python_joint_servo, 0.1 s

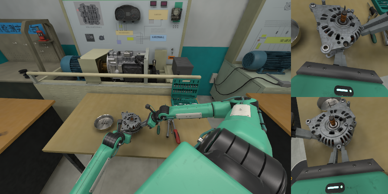R joints 3 75 -32 114 -120 30 4, 509 -387 90, 56 35 -75, 52 -85 0, 13. L joints 33 -6 -62 82 -157 56 5, 528 -268 69, 34 -62 -71, -87 -49 0, 0. Torso joints 681. Camera 119 -61 734, 59 -52 -62, -67 -75 0
right.servo_j([0.045, 1.312, -0.562, 1.998, -2.094, 0.520, 0.071])
right.gripper.move(0.013)
left.servo_j([0.567, -0.103, -1.090, 1.425, -2.740, 0.984, 0.083])
left.gripper.move(0.000)
torso.move(0.681)

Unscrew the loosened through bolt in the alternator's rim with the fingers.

right.servo_j([0.045, 1.313, -0.562, 1.999, -2.094, 0.522, 0.071])
right.gripper.move(0.000)
left.servo_j([0.570, -0.110, -1.090, 1.416, -2.741, 0.982, 0.083])
